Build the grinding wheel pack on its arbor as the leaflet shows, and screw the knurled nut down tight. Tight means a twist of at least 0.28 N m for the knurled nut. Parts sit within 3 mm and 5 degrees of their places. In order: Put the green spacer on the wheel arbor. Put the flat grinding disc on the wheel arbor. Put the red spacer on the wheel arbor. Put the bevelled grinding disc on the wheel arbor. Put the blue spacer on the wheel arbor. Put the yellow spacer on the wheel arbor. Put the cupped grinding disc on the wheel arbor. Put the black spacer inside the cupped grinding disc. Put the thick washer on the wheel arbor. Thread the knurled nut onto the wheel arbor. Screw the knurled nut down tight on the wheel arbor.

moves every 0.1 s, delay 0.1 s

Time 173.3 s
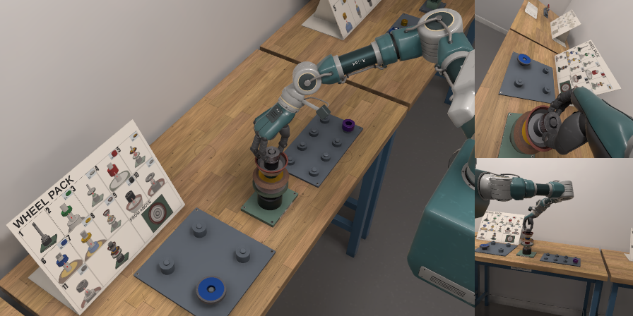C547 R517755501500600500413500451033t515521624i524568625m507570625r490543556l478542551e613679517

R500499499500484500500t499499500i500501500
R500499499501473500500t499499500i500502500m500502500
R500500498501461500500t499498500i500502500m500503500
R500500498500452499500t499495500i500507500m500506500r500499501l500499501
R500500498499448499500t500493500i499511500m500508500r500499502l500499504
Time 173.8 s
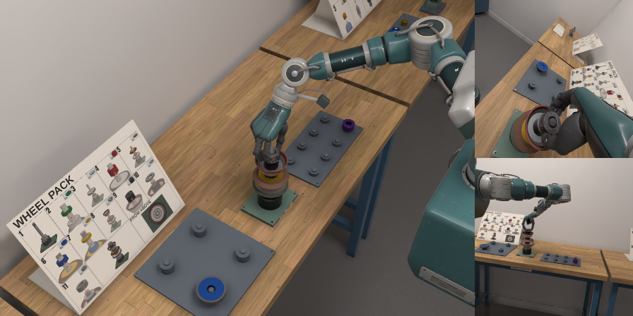C547 R517755501500600501440500420038t515519624i525571625m506573625r490543556l478542551e606684516

R500499498500447500500t500495500i499509500r500498506l500499503
R501499498500446500500i499504500r500499504l501498506e449503480
R501499498500446499500r500499507l500500503
R501499499501447499500r500499505l500500503
R501500499501447500500l500500502
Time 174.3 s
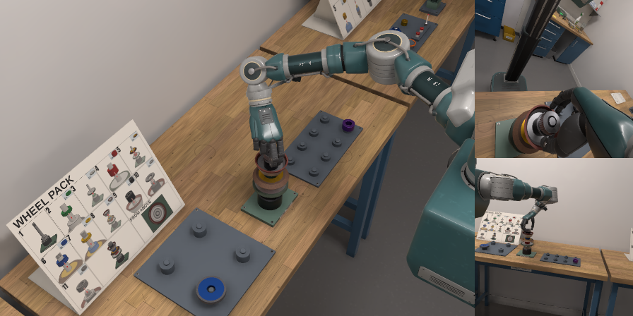C547 R516755501499600499534499406053t515512624i524581625m506580625r490541562l478539557e581687508

R501499499501447500500
R501499499502447499500r500500501e477489483
R501499499502447499500l501500501
R501499499501447500500e488479491
R501500500501447500500
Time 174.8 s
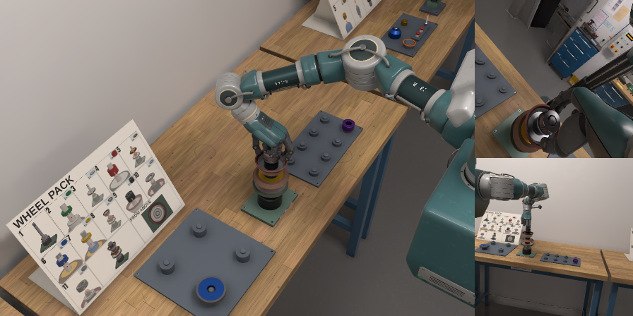C547 R517756501500600499599500488053t514512624i524581625m506580625r490540566l479539559e567681499

R501499500501447500500
R501499499500447500500
R501499499500447500500
R501499498500447500500
R500499498500448500500
